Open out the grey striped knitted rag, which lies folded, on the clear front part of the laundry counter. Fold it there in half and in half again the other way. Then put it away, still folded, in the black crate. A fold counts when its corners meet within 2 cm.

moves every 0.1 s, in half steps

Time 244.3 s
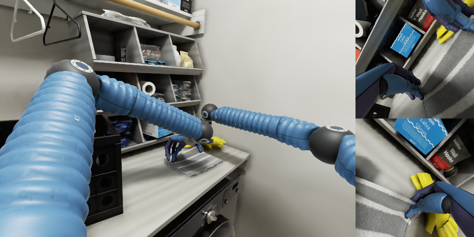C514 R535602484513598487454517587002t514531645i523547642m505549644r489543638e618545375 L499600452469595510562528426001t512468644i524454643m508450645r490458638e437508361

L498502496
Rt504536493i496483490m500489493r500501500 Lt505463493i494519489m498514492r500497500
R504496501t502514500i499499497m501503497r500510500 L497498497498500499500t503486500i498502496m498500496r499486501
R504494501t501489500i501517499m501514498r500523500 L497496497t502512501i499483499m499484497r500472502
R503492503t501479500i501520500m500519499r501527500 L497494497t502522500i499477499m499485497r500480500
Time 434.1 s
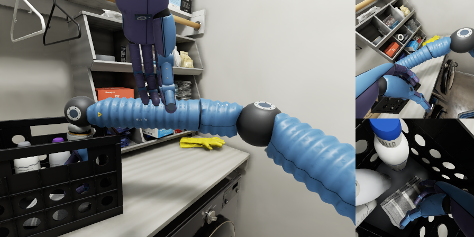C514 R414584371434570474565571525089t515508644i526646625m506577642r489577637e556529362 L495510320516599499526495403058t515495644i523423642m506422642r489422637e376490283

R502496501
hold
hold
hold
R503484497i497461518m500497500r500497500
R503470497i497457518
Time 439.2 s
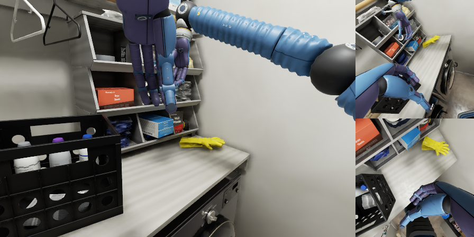C514 R488502412452563439539578550051t515508644i523574642m506574642r489575637e595493358 L495510321516599499526495403058t515495644i523423642m506422642r489422637e375490283

R528500510504492495500
R514498501
hold
hold
R504496498
hold
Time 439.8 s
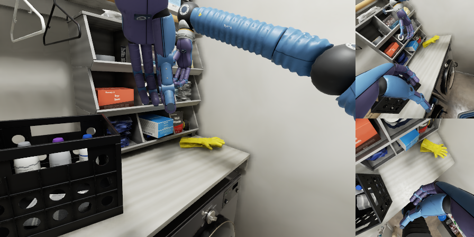C514 R490503413454564438538577551051t515508644i523574642m506574642r489574637e595493358 L494510320516599499526495403058t515495644i523423642m506422642r489422637e375490283

hold
hold
hold
hold
hold
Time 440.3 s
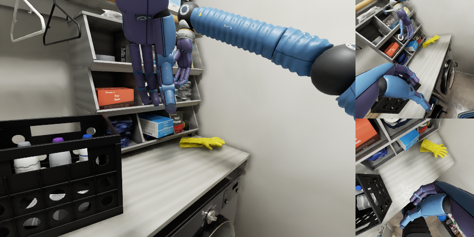C514 R490503413454564438539577551051t515508644i523574642m506574642r489574637e595493358 L495510320516599499526495403058t515495644i523423642m506422642r489422637e375490283

hold
hold
hold
hold
hold
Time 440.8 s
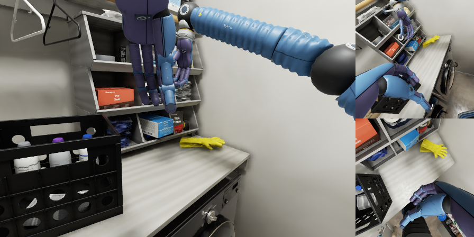C514 R490503413454564438539577551051t515508644i523574642m506574642r489574637e595493358 L495510320516599499526495403058t515495644i523423642m506422642r489422637e375490283

done
